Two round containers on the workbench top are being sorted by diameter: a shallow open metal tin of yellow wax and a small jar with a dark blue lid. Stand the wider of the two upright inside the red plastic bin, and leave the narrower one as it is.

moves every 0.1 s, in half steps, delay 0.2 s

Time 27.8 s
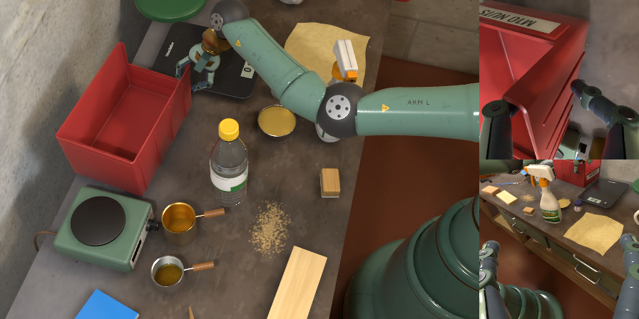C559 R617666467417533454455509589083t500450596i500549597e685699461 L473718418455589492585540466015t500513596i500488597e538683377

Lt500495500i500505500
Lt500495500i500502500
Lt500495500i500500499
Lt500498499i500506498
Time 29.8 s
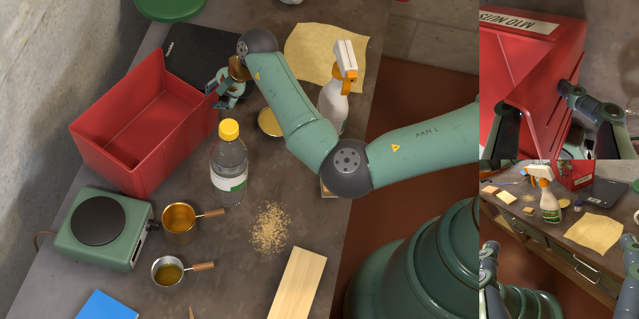C559 R616666467417533454455509589083t500450596i500549597e685699461 L486718407457590505571537441000t500503595i500494596e538683351

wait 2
L504496498
L505496497
L505496497
hold
L504496498
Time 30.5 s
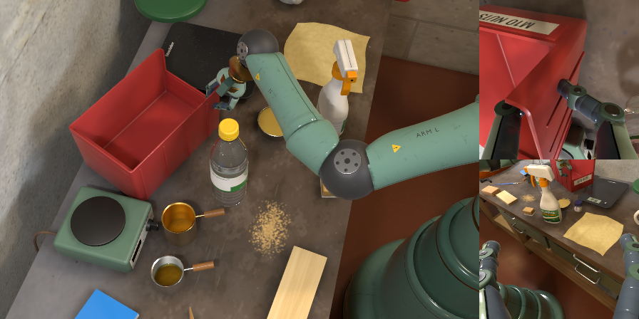C559 R616666467417533454455509589083t500450596i500549597e685699461 L486718406457590505571537441000t500503595i500494596e538682350

hold
Lt500491495i500518489
Lt500497498i500507497
Lt500501500i500499500
Lt500503500i500497500
Lt500504500i500495500
Lt500518500i500483499
Lt500516501i500485500
Li500489500
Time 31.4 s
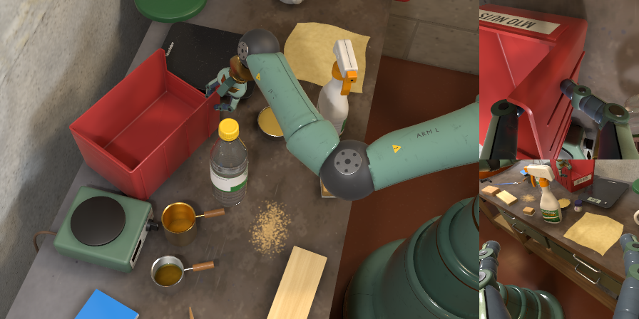C559 R617666467417533455455509589083t500450596i500549597e685699461 L486718406457590505571537441004t500507595i500491597e538682350

Li500496500
hold
L505494497t500506500i500494500
L513478491t500518500i500483500
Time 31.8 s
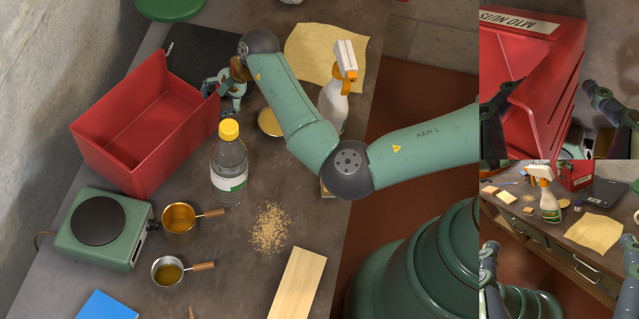C559 R617666467417533454455509589083t500450596i500549597e685699461 L486718406457590505571537441034t500522596i500477597e538682350

L521458485t500525500i500474500
L531436477t500519500
L538430474504498498500
L544454480512492489500t500504499i500497499
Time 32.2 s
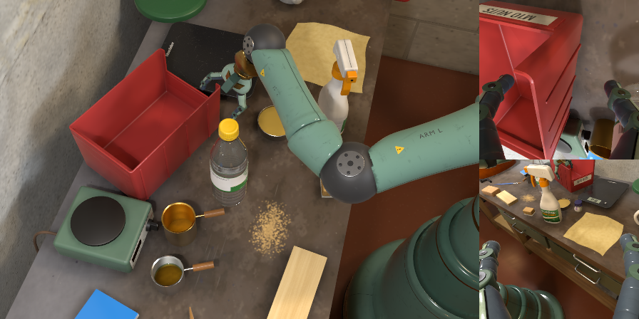C559 R617666467417533454455509589083t500450596i500549597e685699461 L489712404457590505571537441075t500543597i500457598e538679347

L546488490519486479500
L544512498523484475500t500501500
L539524502525484474500
L538530503525484474500
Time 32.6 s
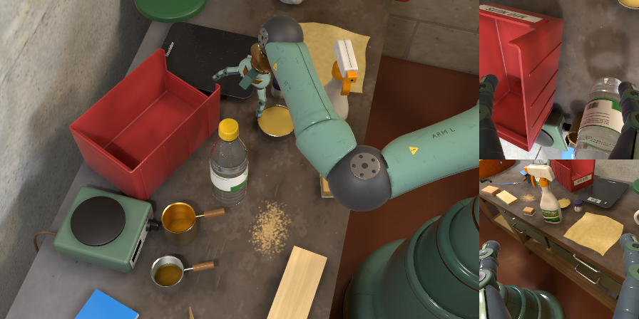C559 R617666467417533454455509589083t500450596i500549597e685699461 L498705401465593511579535449083t500550596i500451597e538669339

L537534506525484474500
L536536509525486474500
L535538511524486472500
L534540514521486471500
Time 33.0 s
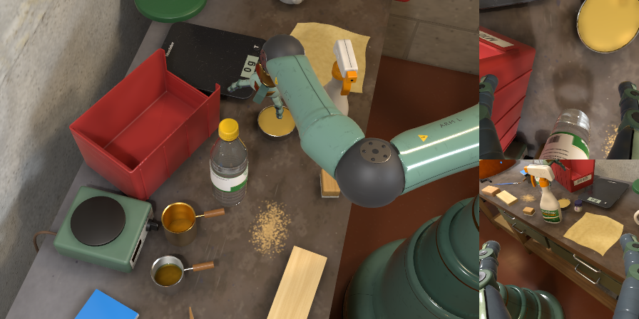C559 R617666467417533454455509589083t500450596i500549597e685699461 L505712403482595525590527465083t500550596i500451597e539660336

L535540516521486471500
L533538517519488472500
L531534516516490474500
L523526513512492480500
